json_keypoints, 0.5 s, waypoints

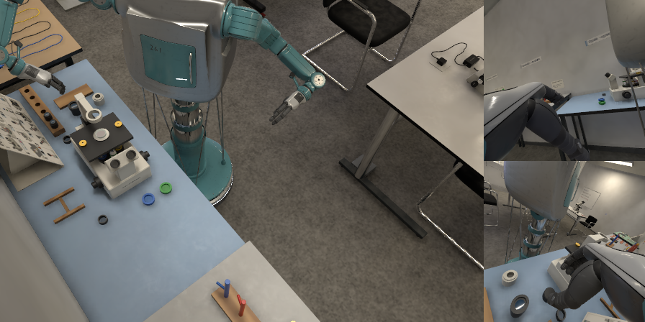R 230 -439 224, -26 13 -96, 13 99 10, 53, tips 15 13 124, 21 80 125, 4 81 126. L 45 399 150, 46 -58 -67, -83 -1 -55, 96, tips 15 12 123, 21 -106 124, 4 -106 125. Base. Camera 1142 481 1471, -54 -10 -84, -26 96 6
{"right": {"points": [261.3, -454.4, 338.6, 224.8, -474.5, 220.3, 234.3, -402.8, 227.5], "thumb": [14.9, 12.7, 124.5], "index": [20.9, 80.2, 125.4], "middle": [4.1, 80.7, 125.6]}, "left": {"points": [-9.8, 469.0, 231.0, -3.2, 398.8, 118.0, 93.4, 400.2, 182.3], "thumb": [15.2, 12.0, 123.1], "index": [21.2, -105.7, 124.2], "middle": [4.1, -106.2, 125.3]}, "base": [0.0, 0.0, 0.000]}

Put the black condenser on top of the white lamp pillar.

{"right": {"points": [170.1, -449.3, 227.6, 171.7, -485.4, 107.6, 167.9, -412.9, 107.6], "thumb": [14.9, 12.8, 124.5], "index": [21.2, 80.6, 125.4]}, "left": {"points": [-9.7, 469.0, 231.1, -3.1, 398.7, 118.0, 93.5, 400.1, 182.3]}, "base": [0.0, 0.1, 0.000]}
